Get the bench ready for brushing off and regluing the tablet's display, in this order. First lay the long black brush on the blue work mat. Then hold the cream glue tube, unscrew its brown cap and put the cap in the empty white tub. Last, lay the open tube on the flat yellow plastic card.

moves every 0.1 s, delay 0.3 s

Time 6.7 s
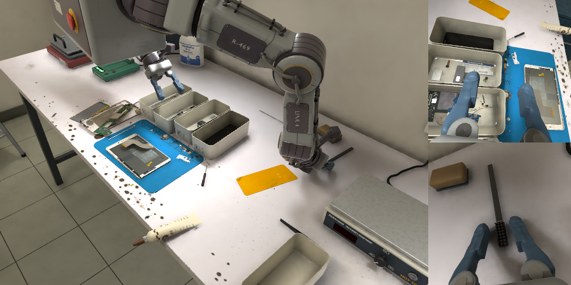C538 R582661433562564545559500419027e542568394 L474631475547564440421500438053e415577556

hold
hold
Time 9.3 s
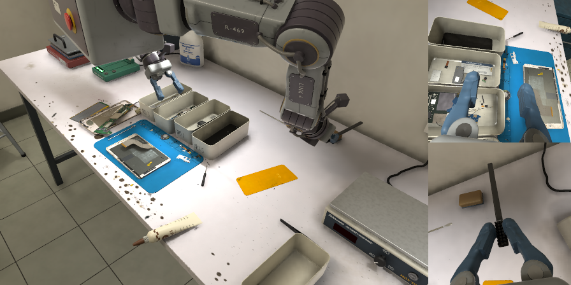C538 R578636428564564542555500417010e532548375 L471631474545564438419500441053e415577558

B464536429
B463538426
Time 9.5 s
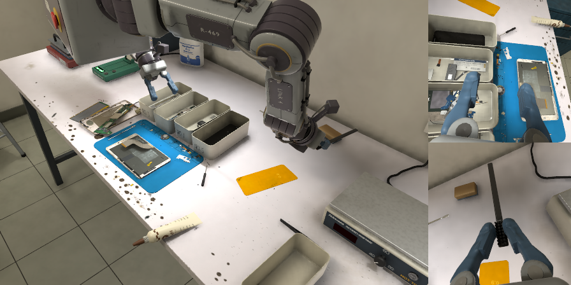C538 R571637422566564539551500414010e526548373 L467631473542564436416500446053e415577560

B462539425
B463538426
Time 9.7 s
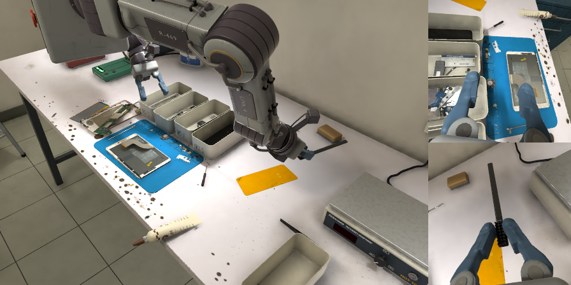C538 R554637409570565531540500408010e498548364 L457631472534564431410500456053e417577565

B465536431
B468532438
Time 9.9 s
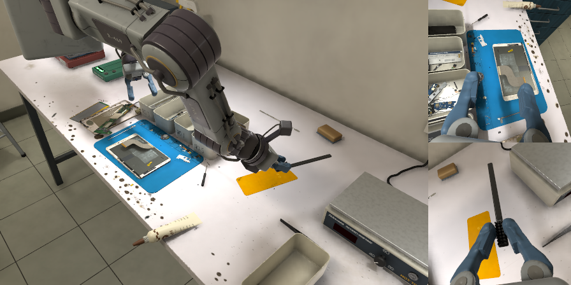C538 R537637399573564523530500404010e476548360 L448631472526564428406500467053e419577570

B473527447
B478521458
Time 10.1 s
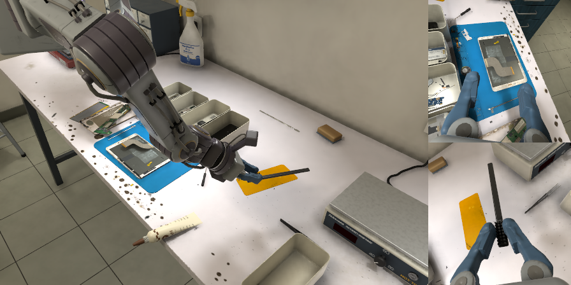C538 R524637392575565516521500402010e466548359 L441631473519564426403500475053e420577572

B485514470
B492507484
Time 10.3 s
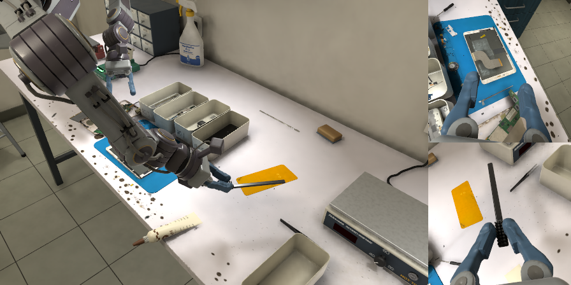C538 R508637387576564509512500401010e447548359 L434631475512564424401500484053e422577575

hold
hold
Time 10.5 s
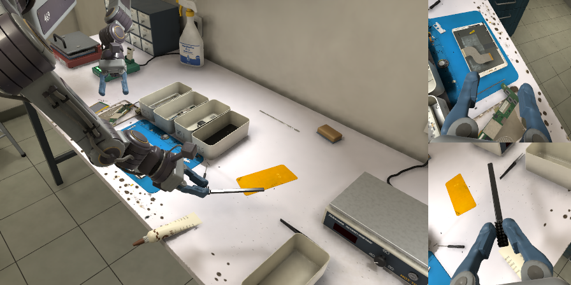C538 R497637383576564504505500400010e434548360 L429631477507564424400500491053e424577577

hold
hold
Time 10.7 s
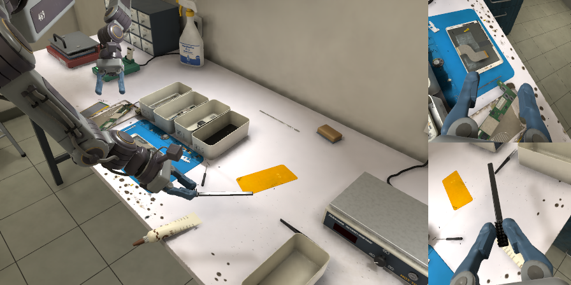C538 R492637382576564502502500400010e429548361 L427631478505564424400500494053e425577578

hold
R489503513500495500500
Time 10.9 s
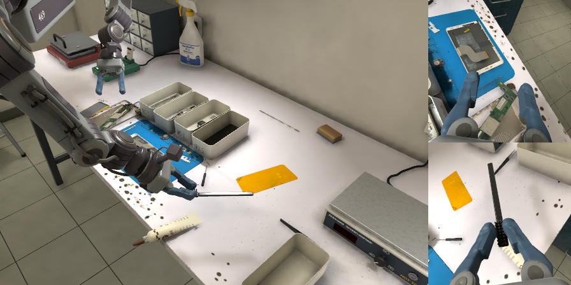C538 R493637382576564502502500400010e429548361 L427631477505564424400500494053e425577578

R478507526500489500500
R465511540500483500500
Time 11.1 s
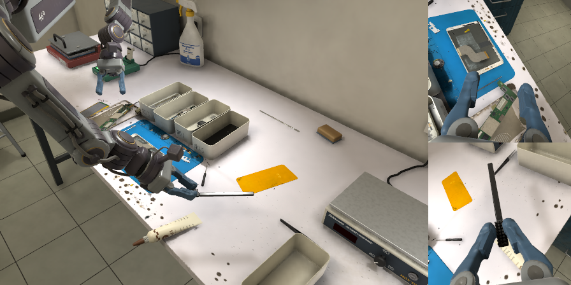C538 R493637382576564502502500400010e429548361 L427631477505564424400500494053e425577578

R460513547500479500500
R457514551500477500500
